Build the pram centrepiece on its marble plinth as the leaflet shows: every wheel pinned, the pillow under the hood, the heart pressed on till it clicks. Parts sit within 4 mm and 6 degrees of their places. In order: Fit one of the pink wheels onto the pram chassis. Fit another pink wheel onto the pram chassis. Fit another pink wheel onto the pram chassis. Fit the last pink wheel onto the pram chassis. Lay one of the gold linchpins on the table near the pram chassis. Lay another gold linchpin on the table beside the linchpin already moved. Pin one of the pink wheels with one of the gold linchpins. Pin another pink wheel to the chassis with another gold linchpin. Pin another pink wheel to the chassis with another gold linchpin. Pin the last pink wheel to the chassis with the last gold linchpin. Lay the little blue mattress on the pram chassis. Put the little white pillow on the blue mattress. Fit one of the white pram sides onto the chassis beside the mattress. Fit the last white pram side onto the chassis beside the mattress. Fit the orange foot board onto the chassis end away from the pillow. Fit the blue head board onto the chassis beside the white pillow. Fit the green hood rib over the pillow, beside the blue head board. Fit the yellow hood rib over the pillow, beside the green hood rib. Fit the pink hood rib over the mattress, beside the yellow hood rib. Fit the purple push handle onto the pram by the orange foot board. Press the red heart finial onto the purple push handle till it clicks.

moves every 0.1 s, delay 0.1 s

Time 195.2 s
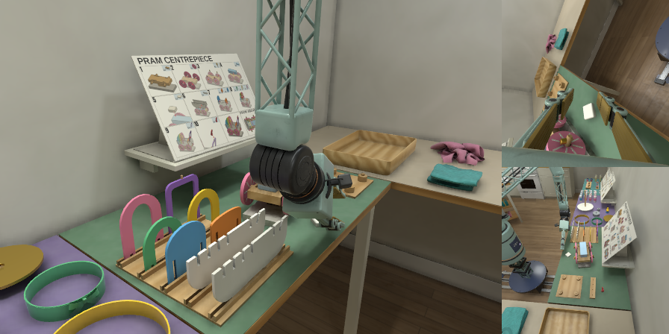C521 R554596442549559564484579441062e525429385

R501495503505524519500
R501496503505525518500
R500497504505526518500
R500498504505526517500
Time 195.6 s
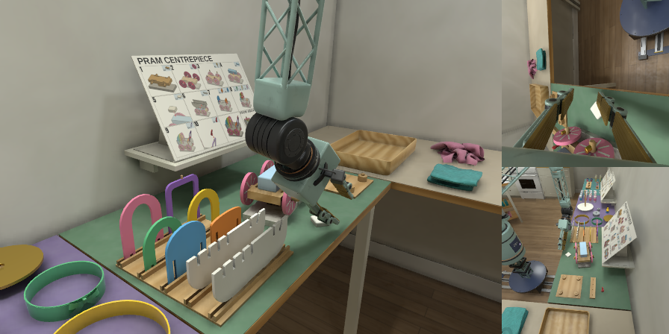C521 R554594443552568552444573461062e533421393

R499498504505526517500
R498499504505526516500
R498499505505526516500
R497499506506526515500
